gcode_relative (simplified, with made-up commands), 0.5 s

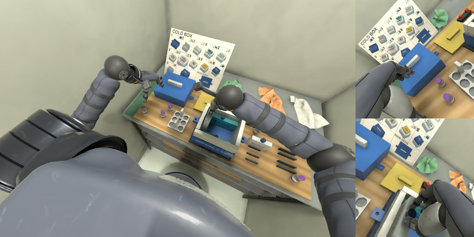R 469 36 195, -11 9 -99, 99 -1 -11, 7, tips 18 30 125, 18 59 126, 7 45 63, -10 43 56, -22 41 51. L 421 318 225, 0 0 -100, -98 17 0, 96, tips 15 12 123, 21 -106 124, 4 -106 125, -13 -107 122, -28 -104 102. Base. Camera 110 30 684, 44 23 -87, 45 -89 0

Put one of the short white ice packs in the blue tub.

T1 G91 G1 X-13.7 Y0.8 Z-32.2 A2.2 B-6.6 C-0.1 S0.0
T1 M100 (thumb) 1.4 0.1 -0.8
